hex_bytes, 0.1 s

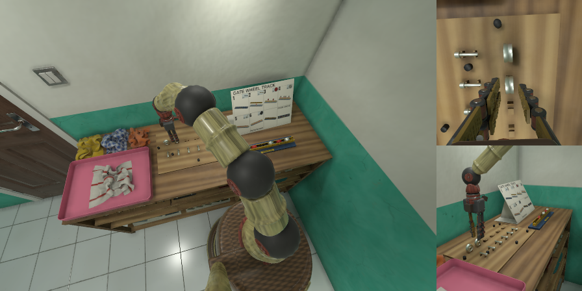R -268 852 581, 0 100 0, -24 0 97, 32. Base. Camera 931, 0 85 52, 100 0 0

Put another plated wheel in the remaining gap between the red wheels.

7FD800841800800800C25800800800
